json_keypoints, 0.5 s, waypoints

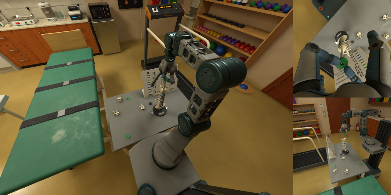R 440 -177 399, 0 0 -100, 100 5 0, 19, tips 0 -19 127, 102 0 153, 0 19 127, -105 0 152. Base. Head -22 52. Camera 10 135 859, 58 -23 -78, -37 -93 0
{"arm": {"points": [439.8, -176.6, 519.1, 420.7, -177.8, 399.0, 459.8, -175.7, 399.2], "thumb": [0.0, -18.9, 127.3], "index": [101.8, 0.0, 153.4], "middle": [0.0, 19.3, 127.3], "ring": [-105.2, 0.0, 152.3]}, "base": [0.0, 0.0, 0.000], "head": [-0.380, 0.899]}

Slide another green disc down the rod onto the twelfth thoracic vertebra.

{"arm": {"points": [440.0, -176.7, 515.8, 428.3, -177.4, 395.8, 452.6, -176.1, 395.9], "thumb": [0.0, -17.4, 125.7], "middle": [0.0, 15.6, 124.7], "ring": [-105.0, 0.0, 152.4]}}
